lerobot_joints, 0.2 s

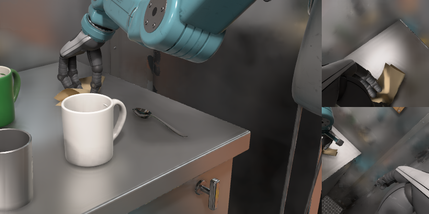R joints 20 -5 -27 130 -14 -115 18, 398 -97 216, 0 0 -100, 100 0 0, 96, tips 15 -12 123, 21 106 124, 4 106 125. L joints 39 6 -31 61 1 -69 46, 578 171 17, -10 -4 -99, -94 -33 10, 22, tips 15 -26 125, 21 -63 126, 4 -63 125. Torso joints 465. Camera -209 740 400, 65 -65 -40, -70 -71 2
{"right_j1.pos": 19.9, "right_j2.pos": -4.9, "right_j3.pos": -26.8, "right_j4.pos": 130.4, "right_j5.pos": -14.0, "right_j6.pos": -114.5, "right_j7.pos": 18.4, "right_grip.pos": 100, "right_thumb_x.pos": 15.0, "right_thumb_y.pos": -12.0, "right_thumb_z.pos": 123.1, "right_index_x.pos": 21.2, "right_index_y.pos": 105.6, "right_index_z.pos": 124.3, "right_middle_x.pos": 4.0, "right_middle_y.pos": 106.3, "right_middle_z.pos": 125.3, "left_j1.pos": 38.8, "left_j2.pos": 6.1, "left_j3.pos": -30.6, "left_j4.pos": 61.2, "left_j5.pos": 0.6, "left_j6.pos": -69.0, "left_j7.pos": 46.1, "left_grip.pos": 23, "left_thumb_x.pos": 14.7, "left_thumb_y.pos": -26.3, "left_thumb_z.pos": 125.1, "left_index_x.pos": 21.1, "left_index_y.pos": -63.3, "left_index_z.pos": 125.5, "left_middle_x.pos": 4.1, "left_middle_y.pos": -63.4, "left_middle_z.pos": 125.3, "t1.pos": 465.3}

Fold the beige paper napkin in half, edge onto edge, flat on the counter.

{"right_j1.pos": 20.0, "right_j2.pos": -4.9, "right_j3.pos": -26.7, "right_j4.pos": 130.3, "right_j5.pos": -13.9, "right_j6.pos": -114.5, "right_j7.pos": 18.3, "right_grip.pos": 100, "right_thumb_x.pos": 15.0, "right_thumb_y.pos": -12.0, "right_thumb_z.pos": 123.1, "right_index_x.pos": 21.2, "right_index_y.pos": 105.6, "right_index_z.pos": 124.3, "right_middle_x.pos": 4.0, "right_middle_y.pos": 106.3, "right_middle_z.pos": 125.3, "left_j1.pos": 38.9, "left_j2.pos": 6.0, "left_j3.pos": -30.6, "left_j4.pos": 60.4, "left_j5.pos": 0.5, "left_j6.pos": -68.5, "left_j7.pos": 46.2, "left_grip.pos": 10, "left_thumb_x.pos": 15.7, "left_thumb_y.pos": -37.4, "left_thumb_z.pos": 122.5, "left_index_x.pos": 21.1, "left_index_y.pos": -57.4, "left_index_z.pos": 124.0, "left_middle_x.pos": 4.1, "left_middle_y.pos": -61.0, "left_middle_z.pos": 124.3, "t1.pos": 465.2}
